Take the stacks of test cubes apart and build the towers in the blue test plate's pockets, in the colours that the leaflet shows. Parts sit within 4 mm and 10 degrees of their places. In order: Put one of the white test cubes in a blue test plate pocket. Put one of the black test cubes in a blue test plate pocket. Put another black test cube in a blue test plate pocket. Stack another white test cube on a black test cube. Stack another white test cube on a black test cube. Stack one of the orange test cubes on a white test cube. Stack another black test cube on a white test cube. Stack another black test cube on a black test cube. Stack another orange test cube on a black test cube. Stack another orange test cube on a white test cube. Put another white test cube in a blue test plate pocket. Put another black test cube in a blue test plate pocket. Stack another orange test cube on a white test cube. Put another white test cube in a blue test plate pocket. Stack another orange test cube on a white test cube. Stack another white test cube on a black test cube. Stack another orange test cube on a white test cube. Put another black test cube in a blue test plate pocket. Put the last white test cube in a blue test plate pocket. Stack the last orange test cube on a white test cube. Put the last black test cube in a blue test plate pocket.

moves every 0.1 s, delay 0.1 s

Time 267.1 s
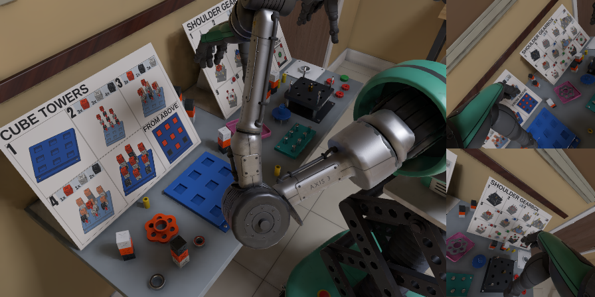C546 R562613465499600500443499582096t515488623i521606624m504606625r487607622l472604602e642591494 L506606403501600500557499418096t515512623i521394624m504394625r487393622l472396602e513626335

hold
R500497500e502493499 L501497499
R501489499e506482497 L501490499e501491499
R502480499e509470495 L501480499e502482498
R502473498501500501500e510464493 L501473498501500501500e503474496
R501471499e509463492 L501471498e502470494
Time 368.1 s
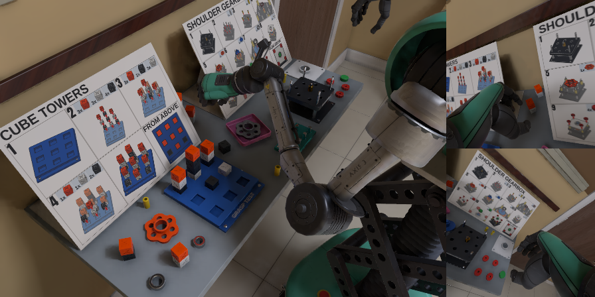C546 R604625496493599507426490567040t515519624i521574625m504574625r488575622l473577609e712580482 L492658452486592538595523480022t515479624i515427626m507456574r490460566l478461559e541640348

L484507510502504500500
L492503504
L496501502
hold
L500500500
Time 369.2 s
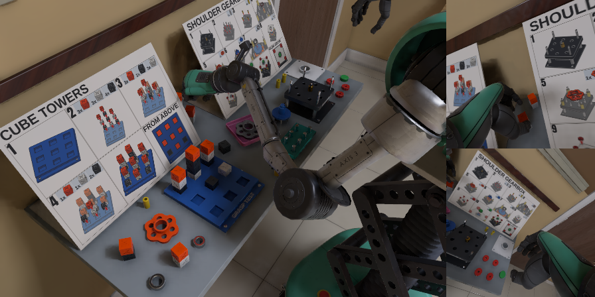C546 R604625496493599507426490567040t515519624i521574625m504574625r488575622l473577609e712580482 L482660462487591540594524477024t515480624i515426626m507456574r490460566l478461559e539639359

L469509528500496500500
L472511520
L480509511
L488505506
L494502502
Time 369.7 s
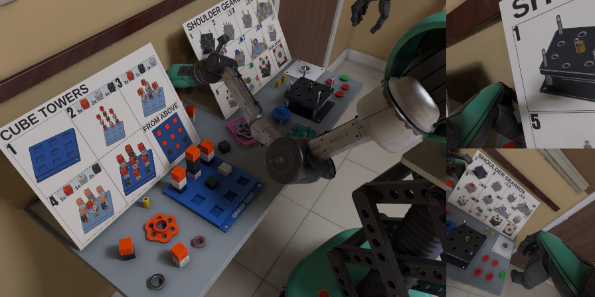C546 R604625496493599507426490567040t515519624i521574625m504574625r488575622l473577609e712580482 L469665473485591539595524481024t515480624i515425626m507456574r490460566l478461559e537635373

L497500501
hold
hold
hold
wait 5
L500509500501499500500t500495500i500506500
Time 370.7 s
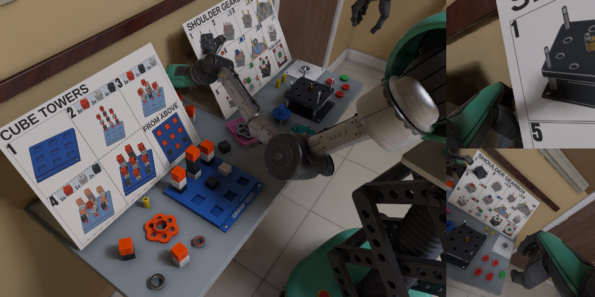C546 R604625496493599507426490567040t515519624i521574625m504574625r488575622l473577609e712580482 L468665474485591539595524481024t515480624i515425626m507456574r490460566l478461559e537635373

L501517500
L501519500t500495500i500506500e501501500
L500513500t500496500i500506500
L499507500t500496500i500506500
L501504500t499496500i500506500
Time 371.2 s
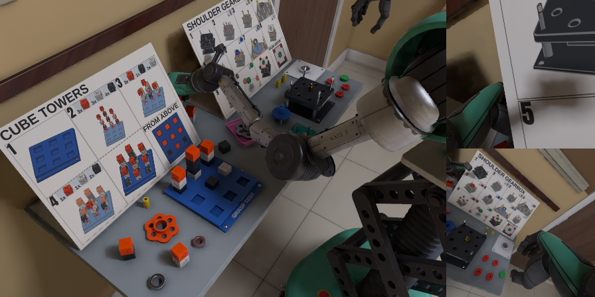C546 R604625496493599507426490567040t515519624i521574625m504574625r488575622l473577609e712580482 L468673474485591540595524482014t515474624i515434626m507456574r490460566l478461559e538635374

L500501500t500496500i501507500
L501500500t500496499i501506498
L503496498t501491497i502511496m500500497r500499498l501499498
L508491496t501485496i502514495r500500497
L518484491500502500500m500500497l501500497
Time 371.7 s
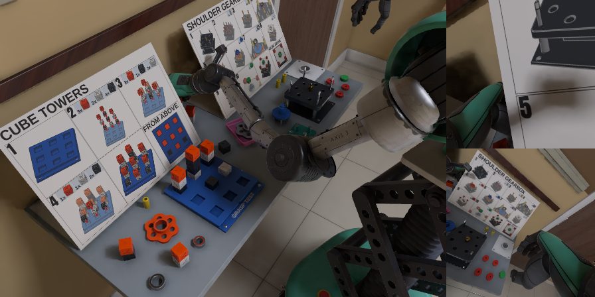C546 R604625496493599507426490567040t515519624i521574625m504574625r488575622l473577609e712580482 L469672474485590540595524482011t515473624i516438625m507456573r490460565l479461559e538636373

L528480485500503500500m500500497r500500497l500500498
L533479478500505500500t502485496m500500497r500500497l500500498
L534482472500507500500m500500497r500500497l500500498
L531488463499508499500
L528493457499509499500m500500497r500500497l500499498e500494443
